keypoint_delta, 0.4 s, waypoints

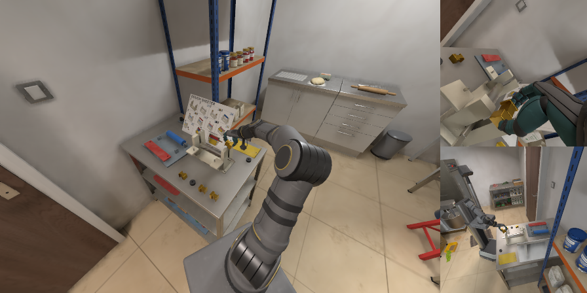R 52 513 602, -7 96 26, -79 -21 57, 34, tips 13 15 105, 17 62 105, 4 63 105. Base. Head -26 42. Camera 721, 0 67 74, 100 0 0

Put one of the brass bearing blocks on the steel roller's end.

R502513501486497506509503489t503534487i500477493m500487496 B500500500
